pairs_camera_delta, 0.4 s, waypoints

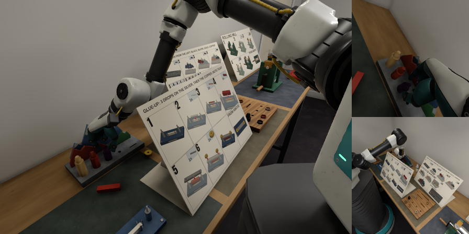R -226 99 620, -2 85 53, -99 -7 9, 18, tips 15 24 125, 15 70 125, 6 43 72, -10 40 65, -21 39 59. Base. Camera 1345, -4 -85 -52

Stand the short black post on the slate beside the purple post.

position x=+0 y=-13 z=-8 thumb thumb_x=-1 thumb_y=+0 thumb_z=+0 index index_x=+0 index_y=+0 index_z=+0 middle middle_x=+0 middle_y=+1 middle_z=+3 ring ring_x=+0 ring_y=+0 ring_z=+1 little little_x=+0 little_y=+0 little_z=+0 | base forward=+0 left=+0 turn_left=+0.0
